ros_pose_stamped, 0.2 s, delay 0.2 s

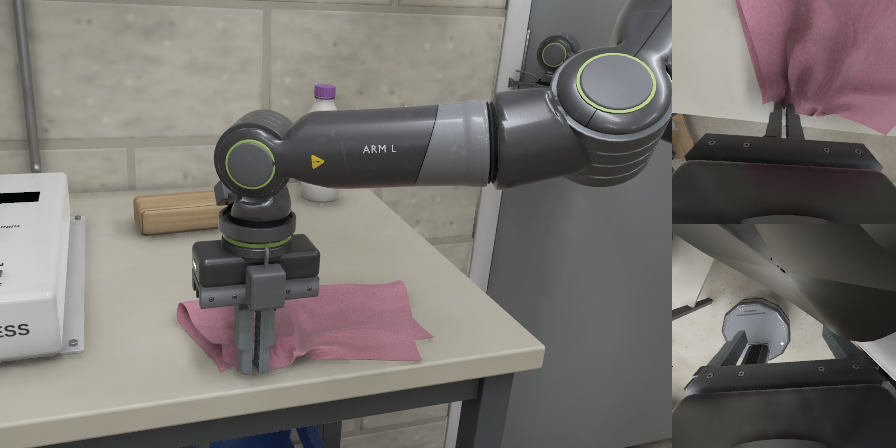R 325 -234 855, 0 0 -100, 0 -100 0, 110. L 439 611 834, 1 1 -100, -68 -73 -1, 5. Camera 129 1099 1207, 40 -84 -37, -89 -44 6
right_pose: {position: {x: 0.3250, y: -0.2344, z: 0.8547}, orientation: {x: 1.000, y: 0.000, z: -0.001, w: 0.001}}
right_gripper: {position: 0.1100}
left_pose: {position: {x: 0.4392, y: 0.6107, z: 0.8338}, orientation: {x: -0.930, y: 0.367, z: -0.004, w: 0.006}}
left_gripper: {position: 0.0054}

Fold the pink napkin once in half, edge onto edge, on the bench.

right_pose: {position: {x: 0.3251, y: -0.2340, z: 0.8548}, orientation: {x: 1.000, y: 0.000, z: 0.000, w: 0.001}}
left_pose: {position: {x: 0.4374, y: 0.6077, z: 0.8374}, orientation: {x: -0.931, y: 0.366, z: -0.001, w: 0.001}}
left_gripper: {position: 0.0016}
